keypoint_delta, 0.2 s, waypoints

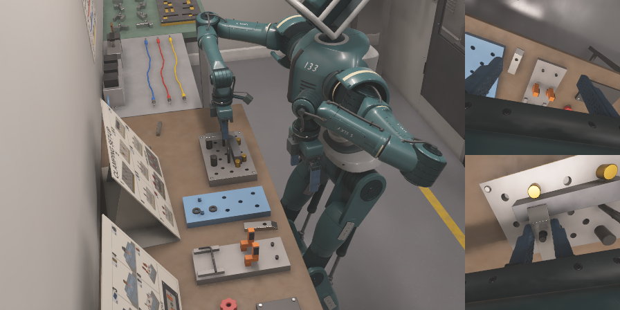R -61 1028 1569, 0 100 0, 17 0 -99, 25. L 157 882 1144, 0 100 0, 31 0 -95, 110. Base. Camera 1108, -2 58 81, 100 3 0

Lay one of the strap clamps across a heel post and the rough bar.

R500502500502501489498501512 L500500500
